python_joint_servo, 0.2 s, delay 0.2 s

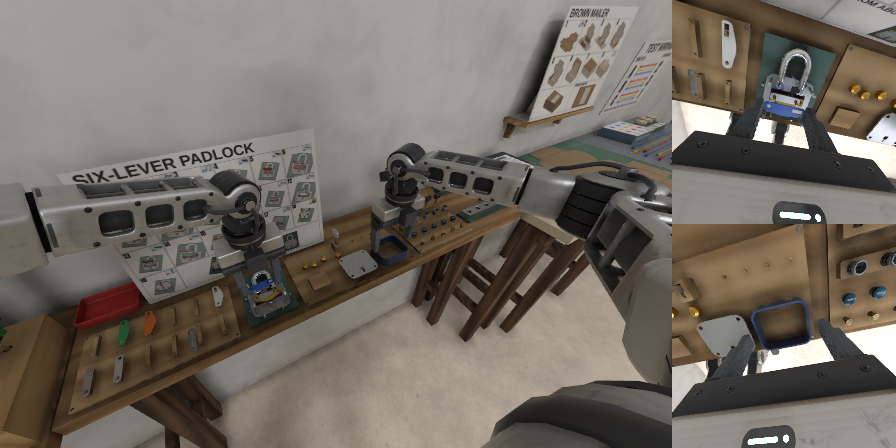R joints 66 58 -74 86 -102 85 -157, 476 -356 55, 0 0 -100, 6 -100 0, 91. L joints 92 2 -110 71 -81 72 -108, 471 -33 70, 0 0 -100, 8 -100 0, 55. Torso joints 405. Base. Camera 117 -36 488, 70 -32 -64, -42 -91 0
right.servo_j([1.157, 1.019, -1.294, 1.503, -1.783, 1.475, -2.734])
right.gripper.move(0.091)
left.servo_j([1.607, 0.035, -1.912, 1.242, -1.417, 1.264, -1.883])
left.gripper.move(0.055)
torso.move(0.405)
base.move(0.000, 0.000, 0.000)

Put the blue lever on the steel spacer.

right.servo_j([1.156, 1.019, -1.294, 1.502, -1.782, 1.474, -2.735])
left.servo_j([1.594, 0.016, -1.915, 1.223, -1.425, 1.256, -1.907])
left.gripper.move(0.050)
